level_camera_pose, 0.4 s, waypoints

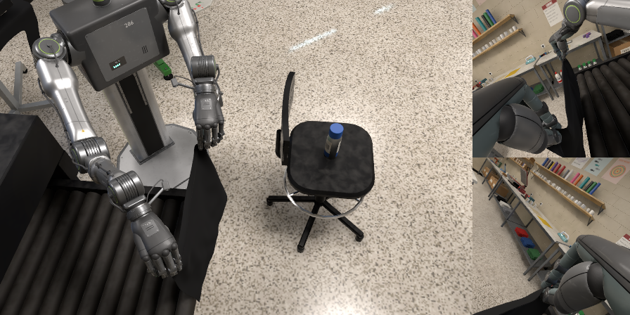R -229 983 335, 17 91 -38, 54 -41 -73, 0, tips 18 45 149, 25 60 149, 5 60 150, -15 57 145, -33 60 130. L -175 983 740, -10 95 -30, -18 28 94, 0, tips 17 -47 149, 25 -62 150, 5 -58 150, -15 -57 145, -33 -60 130. Camera 2145, -5 82 57, 100 7 0
R443746334517591462554459427000t500500500i500500500m500500500r500500500l500500500 L456746435490595470482528594000t500500500i500500500m500500500r500500500l500500500

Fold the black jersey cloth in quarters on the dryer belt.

R428749335501591459546463419000t501519494i500490496m500495498 L441749436466592482500519598000t502481493i500510496m500506497l501499500
